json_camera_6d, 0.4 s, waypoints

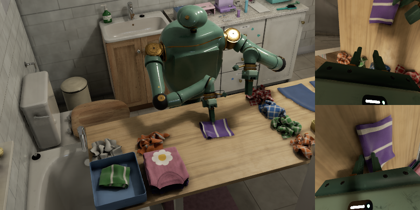R 311 82 1839, 14 98 11, 8 10 -99, 22. L 486 -65 1739, -2 99 13, -7 -13 99, 34. Base. Camera 1243, -7 -78 -62
{"right": {"position": [0.311, 0.082, 1.839], "rotation": [0.988, -0.144, 0.063, 0.078, 0.099, -0.992], "gripper": 0.022}, "left": {"position": [0.486, -0.065, 1.739], "rotation": [-0.998, -0.008, -0.069, -0.068, -0.129, 0.989], "gripper": 0.034}, "base": [0.000, 0.000, 0.000]}

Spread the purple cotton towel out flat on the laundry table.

{"right": {"position": [0.311, 0.083, 1.839], "rotation": [0.987, -0.145, 0.063, 0.078, 0.098, -0.992], "gripper": 0.018}, "left": {"position": [0.486, -0.065, 1.739], "rotation": [-0.998, -0.008, -0.069, -0.068, -0.129, 0.989], "gripper": 0.034}, "base": [0.000, 0.000, 0.001]}
